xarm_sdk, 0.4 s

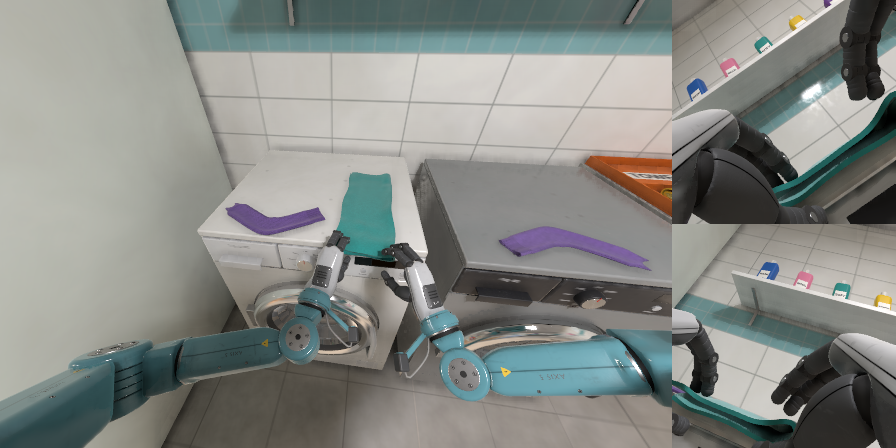R 542 -52 9, 74 54 -40, 47 0 88, 36, tips 15 21 124, 21 72 126, 4 72 126. L 579 50 -3, 89 -18 -43, -43 0 -90, 31, tips 26 -24 125, 21 -69 126, 4 -70 126. Base. Head 9 40. Camera 207 13 396, 76 11 -65, 15 -99 0
right.set_servo_cartesian([542.0, -52.1, 8.7, 114.2, -14.7, 119.5])
right.set_gripper_position(322)
right.move_thumb(15.4, 21.0, 124.3)
right.move_index(21.1, 72.3, 125.6)
right.move_middle(4.4, 72.3, 125.8)
left.set_servo_cartesian([579.2, 50.0, -2.7, -115.3, -4.4, -99.2])
left.set_gripper_position(272)
left.move_thumb(25.6, -23.9, 124.6)
left.move_index(21.0, -69.4, 125.7)
left.move_middle(4.2, -69.7, 125.7)
base.move(0.0, 0.0, 0.0)
head.move(8.5, 40.2)

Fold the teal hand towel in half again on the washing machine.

right.set_servo_cartesian([542.1, -52.0, 8.7, 114.2, -14.7, 119.5])
right.set_gripper_position(325)
right.move_thumb(15.5, 20.6, 124.3)
right.move_index(21.0, 72.5, 125.7)
right.move_middle(4.3, 72.3, 125.0)
left.set_servo_cartesian([583.8, 49.7, 2.8, -115.3, -4.4, -99.2])
left.set_gripper_position(265)
left.move_thumb(25.4, -23.8, 124.5)
left.move_index(21.0, -68.9, 125.6)
left.move_middle(4.1, -67.6, 125.1)
base.move(0.2, 0.1, 0.0)
